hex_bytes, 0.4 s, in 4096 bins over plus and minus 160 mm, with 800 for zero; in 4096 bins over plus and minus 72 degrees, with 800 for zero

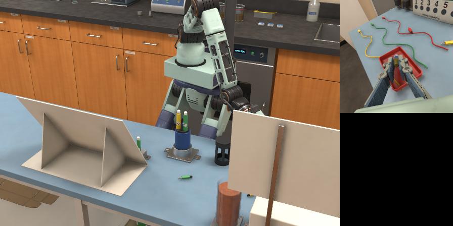R 374 840 1235, 52 53 -67, -79 0 -62, 12. Camera 1691, 0 48 88, 100 1 0

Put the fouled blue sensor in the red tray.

7D5809822800800800FFF
